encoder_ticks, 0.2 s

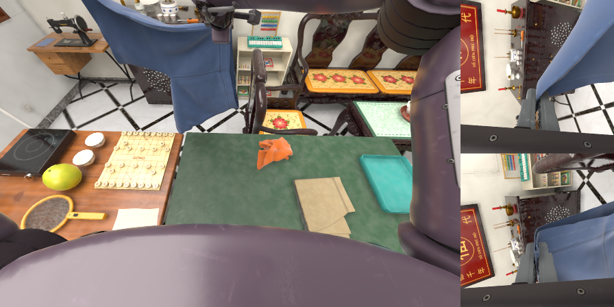R joints 128 -6 -123 64 -53 -10 74, 741 50 1410, 88 0 -47, -47 0 -88, 3. L joints 135 52 -122 58 -46 12 14, 743 480 1513, 88 0 -47, -47 0 -88, 4. Torso joints 915. Base. Head 2 58. Camera 128 6 1611, 53 2 -85, 4 -100 0
3499,1981,652,2772,1443,1937,2885,3,3588,2638,664,2709,1530,2190,2211,4,915,0,0,2048,2072,2702

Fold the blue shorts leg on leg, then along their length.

3500,1982,652,2774,1442,1935,2886,0,3588,2639,664,2710,1530,2189,2211,6,915,0,0,2048,2073,2702
